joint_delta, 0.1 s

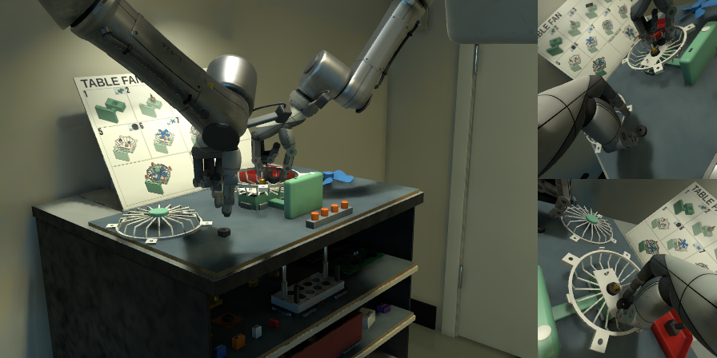R joints 80 39 -123 92 4 -17 101, 632 -60 62, 0 0 -100, 71 71 0, 10, tips 15 30 134, 17 66 135, 7 47 80, -11 44 72. L joints 70 53 -120 120 0 -53 113, 519 146 67, 0 0 -100, -95 30 0, 19, tips 14 -26 134, 16 -75 135, 7 -46 80, -11 -44 71. Torso joints 833. Camera -245 675 346, 75 -62 -25, -64 -77 -2

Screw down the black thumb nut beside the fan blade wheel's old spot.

R506473501563591280634499t500501500i500499500m500499500r500500500 L498500500498498501501499t500501500i500501500m500500500r500500500 T501
